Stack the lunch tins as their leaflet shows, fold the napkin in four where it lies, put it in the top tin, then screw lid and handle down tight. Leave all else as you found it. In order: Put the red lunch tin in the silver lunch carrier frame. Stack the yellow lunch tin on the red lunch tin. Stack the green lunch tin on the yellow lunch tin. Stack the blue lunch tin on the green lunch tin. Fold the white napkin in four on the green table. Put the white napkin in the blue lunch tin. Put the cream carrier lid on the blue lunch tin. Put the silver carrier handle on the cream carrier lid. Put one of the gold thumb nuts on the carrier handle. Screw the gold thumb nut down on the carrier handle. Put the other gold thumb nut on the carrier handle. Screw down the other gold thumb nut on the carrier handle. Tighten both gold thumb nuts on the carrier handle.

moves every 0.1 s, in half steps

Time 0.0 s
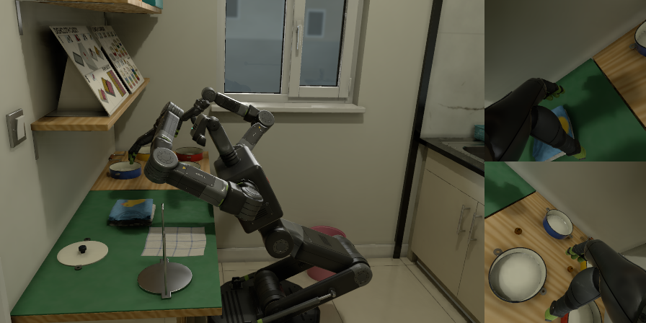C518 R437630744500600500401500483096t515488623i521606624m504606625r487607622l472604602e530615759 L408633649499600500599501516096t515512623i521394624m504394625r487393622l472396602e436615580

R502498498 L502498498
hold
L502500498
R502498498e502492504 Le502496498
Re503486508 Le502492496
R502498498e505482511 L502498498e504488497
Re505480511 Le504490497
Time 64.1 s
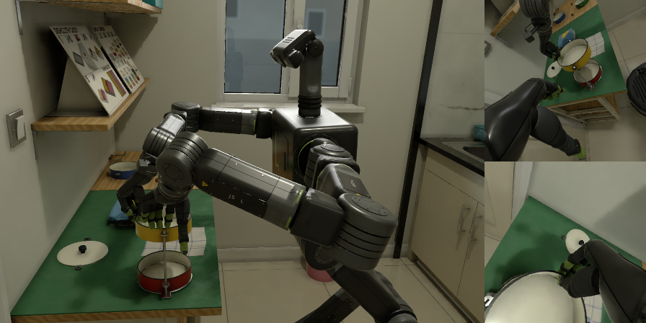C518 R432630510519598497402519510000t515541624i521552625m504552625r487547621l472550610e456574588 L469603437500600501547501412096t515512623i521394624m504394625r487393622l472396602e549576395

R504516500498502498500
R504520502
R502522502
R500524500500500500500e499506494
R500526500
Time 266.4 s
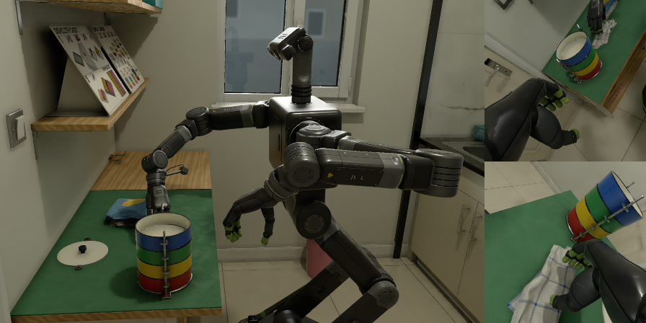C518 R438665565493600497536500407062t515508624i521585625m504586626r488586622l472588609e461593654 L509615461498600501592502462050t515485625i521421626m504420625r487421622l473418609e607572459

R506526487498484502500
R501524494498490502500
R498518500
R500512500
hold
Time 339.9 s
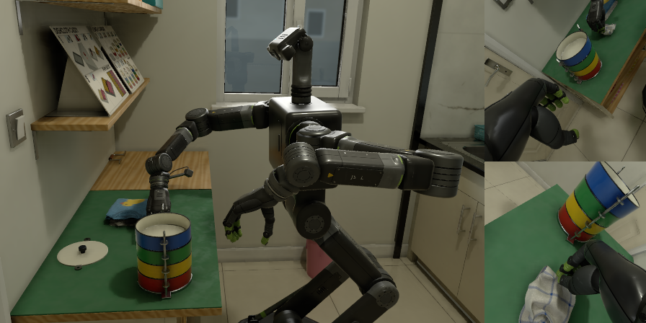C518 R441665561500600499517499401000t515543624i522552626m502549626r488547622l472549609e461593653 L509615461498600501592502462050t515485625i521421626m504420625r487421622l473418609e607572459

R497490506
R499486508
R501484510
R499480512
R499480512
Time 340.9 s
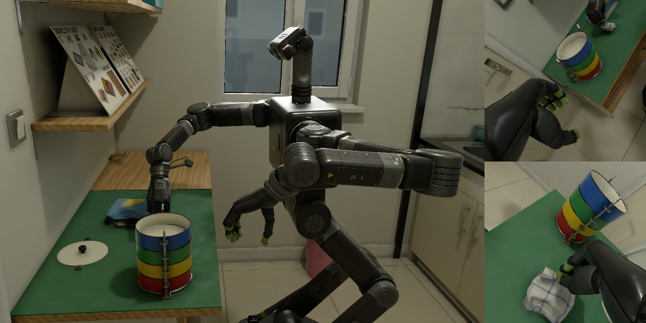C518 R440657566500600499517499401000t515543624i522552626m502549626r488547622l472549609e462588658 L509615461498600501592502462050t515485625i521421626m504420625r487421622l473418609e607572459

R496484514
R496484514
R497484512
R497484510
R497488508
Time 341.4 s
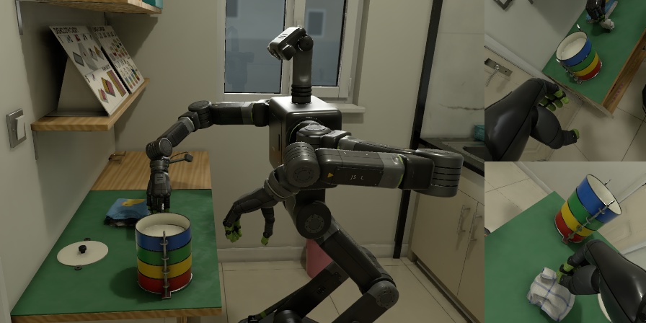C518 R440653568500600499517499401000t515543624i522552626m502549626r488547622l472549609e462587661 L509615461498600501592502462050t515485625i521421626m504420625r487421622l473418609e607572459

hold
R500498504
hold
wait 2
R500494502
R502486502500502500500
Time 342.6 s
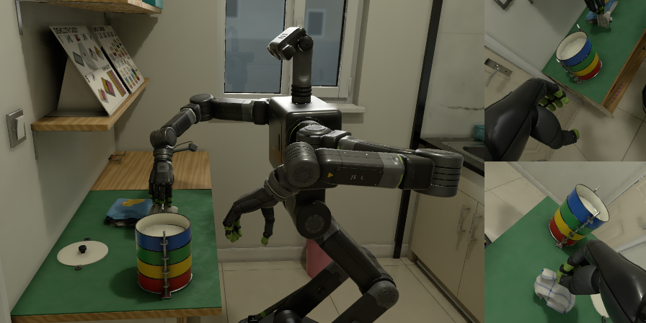C518 R442643568500600500510500401000t515543624i522552626m502549626r488547622l472549609e463580663 L509615461498600501592502462050t515485625i521421626m504420625r487421622l473418609e607572459

R517458490500516498500
R518458486500518498500
R522458485500518500500e500458498
R524460485500516500500
R526460483500518500500
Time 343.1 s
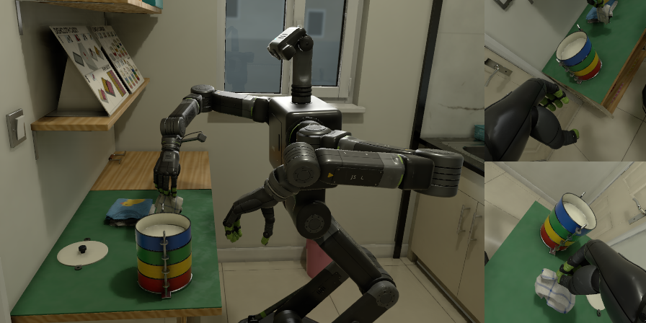C518 R447633565500600500497500400000t515543624i522552626m502549626r488547622l472549609e463571663 L509615461498600501592502462050t515485625i521421626m504420625r487421622l473418609e607572459

R526462481500520500500
R526466481500520500500
R527470479500520500500
R525472477498520500500e497462477
R523472475498522500500
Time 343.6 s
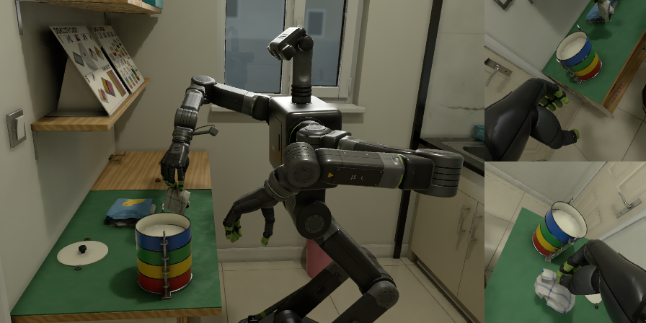C518 R455624558500600499477499403000t515543624i522552626m502549626r488547622l472549609e463562660 L509615461498600501592502462050t515485625i521421626m504420625r487421622l473418609e607572459

R523476473500522500500
R526478469500522500500
R526478467500524500500
R526478467500524500500
R526480465500524500500
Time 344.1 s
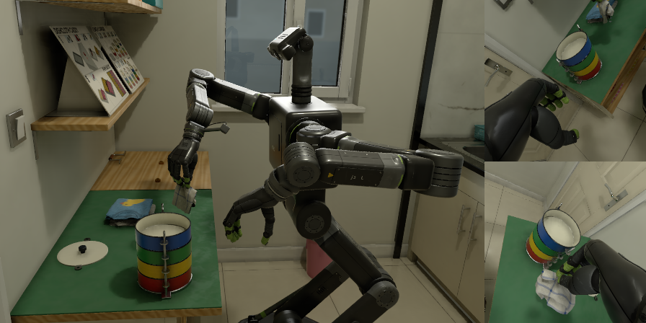C518 R462619550499600500458500409000t515543624i522552626m502549626r488547622l472549609e461555650 L509615461498600501592502462050t515485625i521421626m504420625r487421622l473418609e607572459

R526484465500522500500
R526484467500524500500
R524484467498524498500e501476444
R522486464498524500500
R521490462500524500500
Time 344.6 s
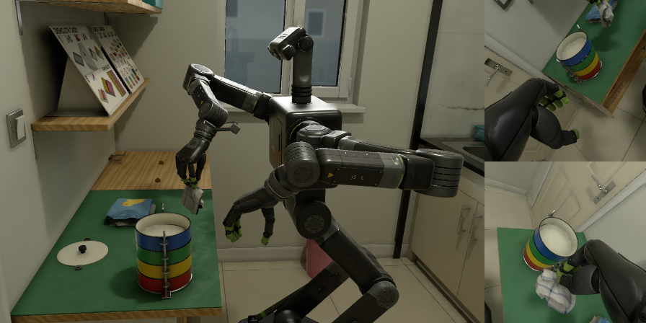C518 R469615540500600499440499420000t515543624i522552626m502549626r488547622l472549609e461549636 L509615461498600501592502462050t515485625i521421626m504420625r487421622l473418609e607572459

R519492462500524500500
R515492461500524500500
R511492461500524500500
R507494461500524500500
R505494458500524500500
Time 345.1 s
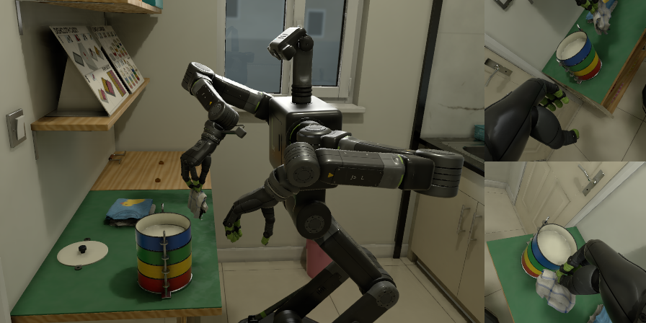C518 R472613530500600500424500435000t515543624i522552626m502549626r488547622l472549609e462546620 L509615461498600501592502462050t515485625i521421626m504420625r487421622l473418609e607572459

R505498460500522500500e509506441
R504500466500520500500e504520448
R503502476500514500500e499528462
R502498484498508500500
R501500494498504500500e500514484
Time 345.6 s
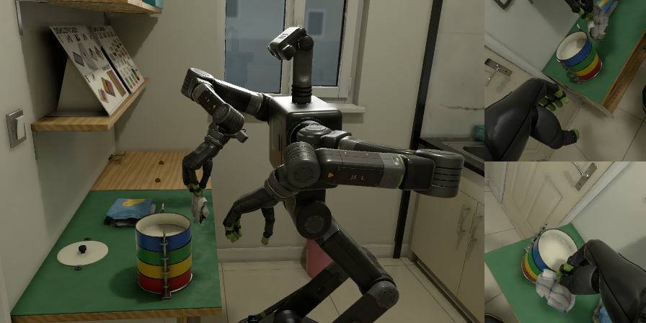C518 R473613522500600500416500446000t515543624i522552626m502549626r488547622l472549609e463550609 L509615461498600501592502462050t515485625i521421626m504420625r487421622l473418609e607572459

R498500500
hold
R498498502500500500500
hold
hold
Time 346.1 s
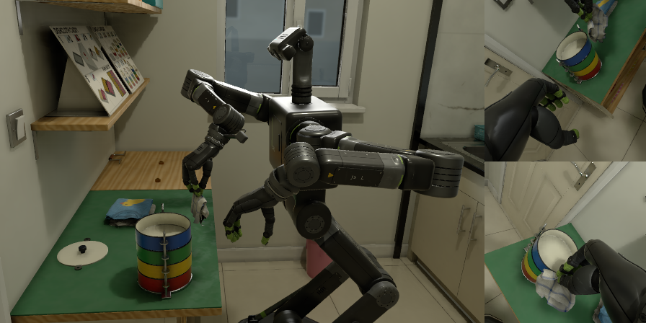C518 R473613522500600500416499446000t515543624i522552626m502549626r488547622l472549609e463551608 L509615461498600501592502462050t515485625i521421626m504420625r487421622l473418609e607572459

hold
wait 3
R496500500e499510494
R494500497e497516494
R491500495e495524491
R487500490
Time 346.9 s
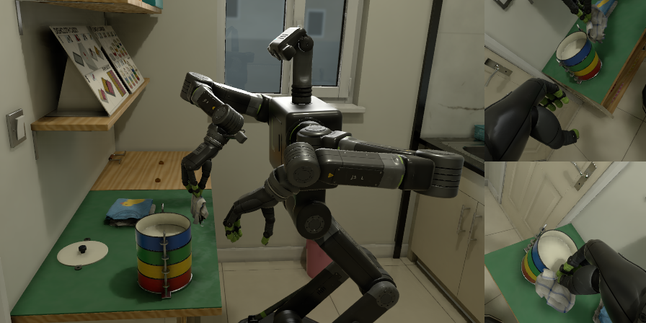C518 R472614521500600500416500446000t515543624i522552626m502549626r488547622l472549609e462554608 L509615461498600501592502462050t515485625i521421626m504420625r487421622l473418609e607572459

R485500488
R486500486
R485500488
R483504488
R483504488
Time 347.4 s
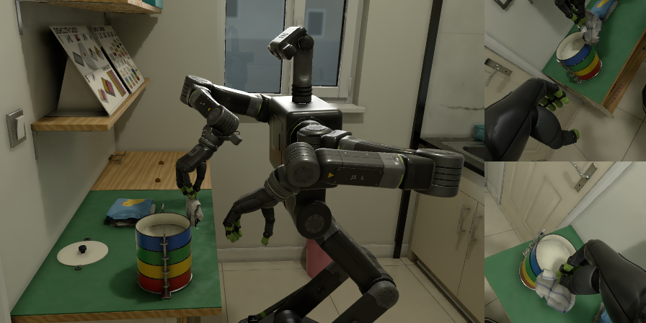C518 R469614518500600500416500446000t515543624i522552626m502549626r488547622l472549609e462556606 L509615461498600501592502462050t515485625i521421626m504420625r487421622l473418609e607572459

R485504488
R485504488e499520488
R483506490
R481506490e497530490
R481504490
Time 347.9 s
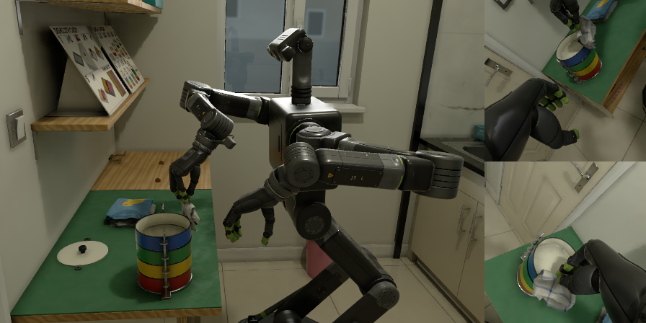C518 R465616514500600500416500446000t515543624i522552626m502549626r488547622l472549609e462560604 L509615461498600501592502462050t515485625i521421626m504420625r487421622l473418609e607572459

R483510492
R483512492
R481508492
R481508492
R479508491
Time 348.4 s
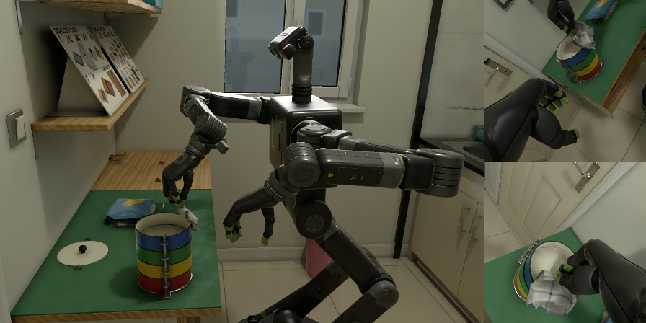C518 R460618511500600500416500446000t515543624i522552626m502549626r488547622l472549609e462563603 L509615461498600501592502462050t515485625i521421626m504420625r487421622l473418609e607572459

R481508492
R481508492
R483510492
R483510492e501520488
R485510494e499528488
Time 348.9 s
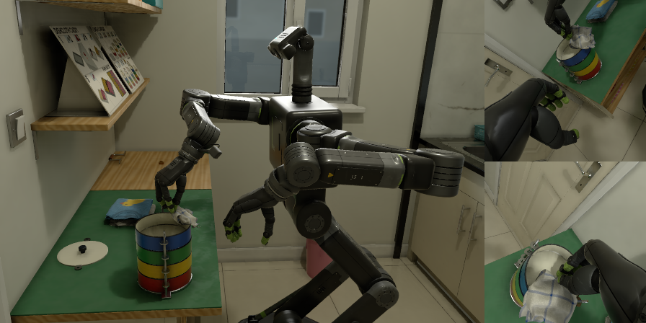C518 R456621509500600500416500446000t515543624i522552626m502549626r488547622l472549609e462567601 L509615461498600501592502462050t515485625i521421626m504420625r487421622l473418609e607572459

R485510494
R485508492e501524488
R485506490
R487510492
R485508492
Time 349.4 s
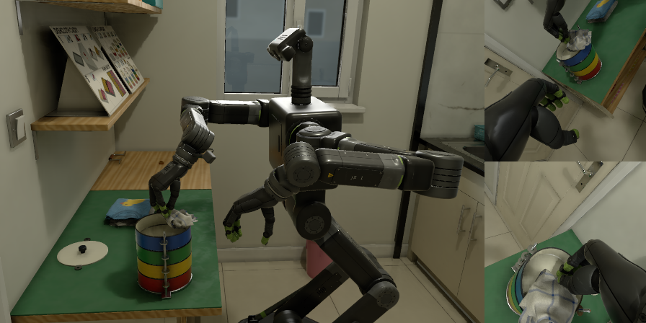C518 R452623506500600500416500446000t515543624i522552626m502549626r488547622l472549609e462572599 L509615461498600501592502462050t515485625i521421626m504420625r487421622l473418609e607573459

R483508492
R481508490
R481508490
R483506492
R483506494
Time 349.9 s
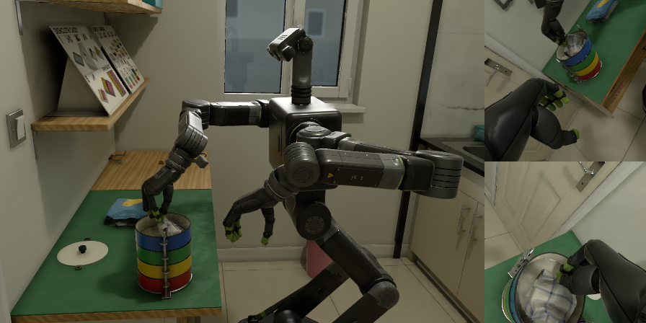C518 R448626504500600500416500446000t515543624i522552626m502549626r488547622l472549609e463574597 L509615461498600501592502462050t515485625i521421626m504420625r487421622l473418609e607573459

R483506494
R485504494
R489504495
R492502497
hold
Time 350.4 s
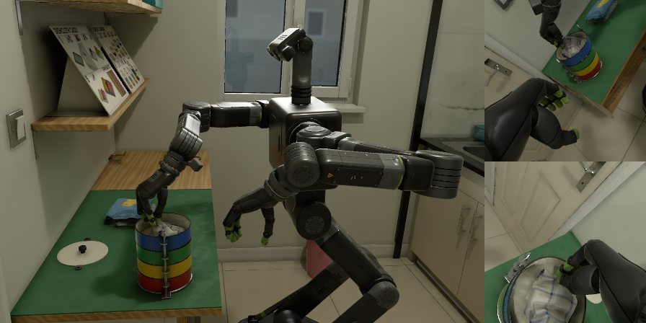C518 R445627501500600500416500446000t515543624i522552626m502549626r488547622l472549609e464575595 L509615461498600501592502462050t515485625i521421626m504420625r487421622l473418609e607573459

hold
hold
R500500502
hold
R500504500
R500506500
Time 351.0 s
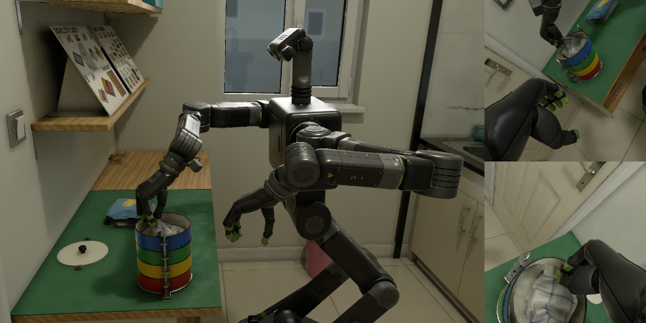C518 R445628501500600500416500446000t515543624i522552626m502549626r488547622l472549609e464575595 L509615461498600501592502462050t515485625i521421626m504420625r487421622l473418609e607573459

R500508500
R500510500
R502510500
R502510502
R502510502e503518492
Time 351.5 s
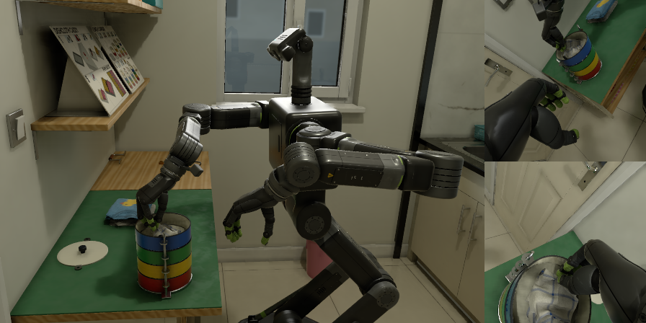C518 R445631501500600500416499446000t515543624i522552626m502549626r488547622l472549609e464577594 L509615461498600501592502462050t515485625i521421626m504420625r487421622l473418609e607573459

R502510500
R502510500e505522491
R502512500502500500500
R502510500
R502508502
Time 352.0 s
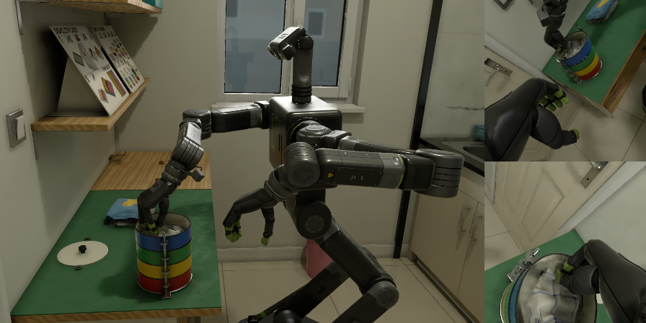C518 R446634500500600501416500446000t515543624i522552626m502549626r488547622l472549609e465581594 L509615461498600501592502462050t515485625i521421626m504420625r487421622l473418609e607572459

R502506502
R500504504
hold
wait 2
Rt504527486i497482492m503492495r500501500l500501500
Rt502512494i499494497m502500498r500505500l499507500
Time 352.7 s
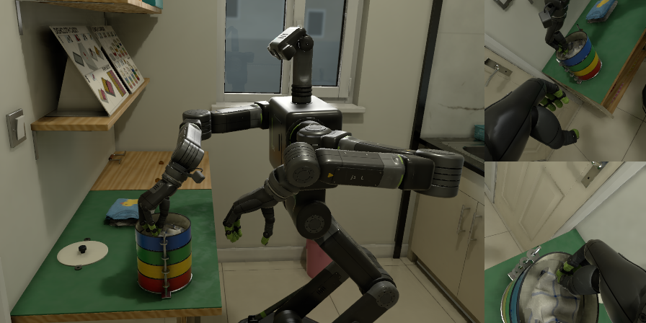C518 R446635501500600501416500446000t515543624i523552626m502549626r488547622l472549609e465582594 L509615461498600501592502462050t515485625i521421626m504420625r487421622l473418609e607572459

Rt500495499i499508500m501509499r500510500l499511500
Rt499488500i499513500m501512499r500513500l500513500
Rt500486501i498510499m501512500r500511500
R500500502t500491501i499505499m501506500l501506500
Ri499500500
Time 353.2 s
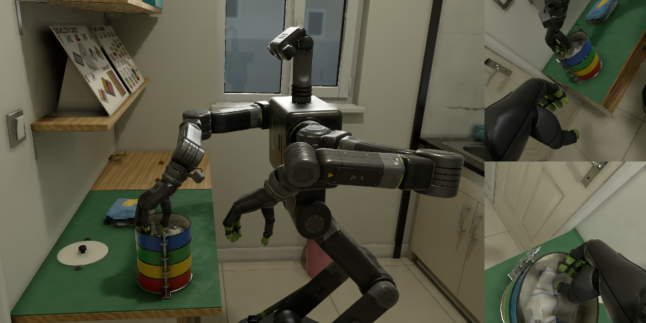C518 R446635501500600501416500446018t515531624i521563625m504563625r488562622l472564609e465582594 L509615461498600501592502462050t515485625i521421626m504420625r487421622l473418609e607572459

Rt500501500i500499500m500499500l500501500
R500498502t500501500
R500496500
R500490500
R500482502
R498472502
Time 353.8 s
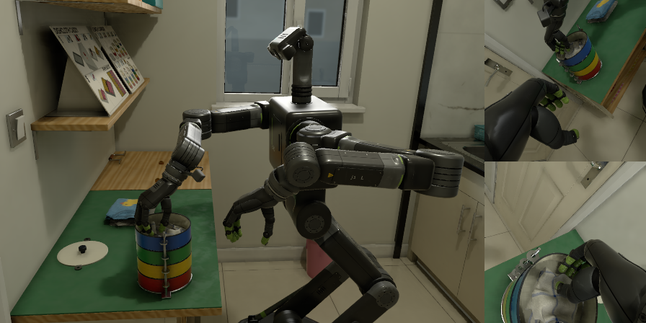C518 R446633500500600501416500446016t515531624i521562625m504562625r488563622l472565609e465581594 L509615461498600501592502462050t515485625i521421626m504420625r487421622l473418609e607572459

R498464502
R503454504
R513446510
R518440514
R522438519e497462510
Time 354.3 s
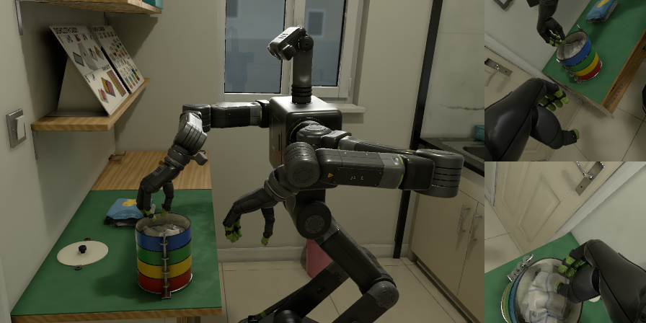C518 R449621502499600500416500446016t515531624i521562625m504562625r488563622l472565609e464575595 L509615461498600501592502462050t515485625i521421626m504420625r487421622l473418609e607572459

R522444521e497458510
R522458519e499454510
R515478512
R507490507e502480500
hold
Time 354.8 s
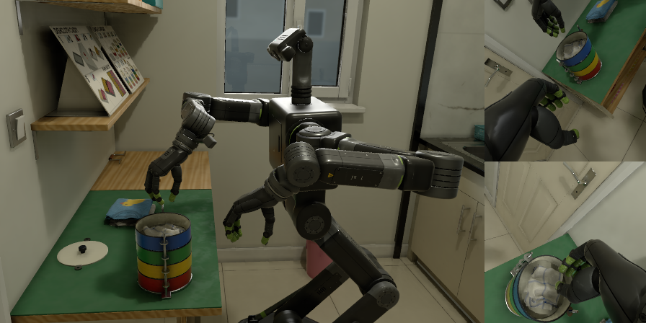C518 R453612505499600500416500446016t515531624i521562625m504562625r488563622l472565609e463567598 L509615461498600501592502462050t515485625i521421626m504420625r487421622l473418609e607573459

hold
hold
hold
R500498502
R499498506 B501502500
R501498508 B501504500
